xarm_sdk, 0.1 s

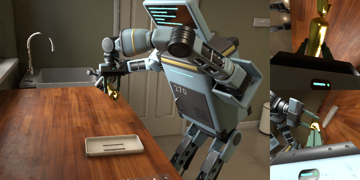R 478 -179 148, 27 96 0, 59 -16 -79, 2. L 508 -77 151, 0 -1 -100, 96 -28 1, 45. Camera 1014 936 495, -51 -81 -29, -85 52 4
right.set_servo_cartesian([478.1, -179.0, 147.6, -89.7, -37.7, -16.0])
right.set_gripper_position(16)
left.set_servo_cartesian([507.9, -77.1, 151.1, 179.7, 0.3, 73.7])
left.set_gripper_position(348)

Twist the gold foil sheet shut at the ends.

right.set_servo_cartesian([478.3, -179.9, 147.7, -89.8, -36.5, -16.1])
right.set_gripper_position(23)
left.set_servo_cartesian([507.7, -76.5, 151.7, 179.7, 0.2, 73.6])
left.set_gripper_position(310)
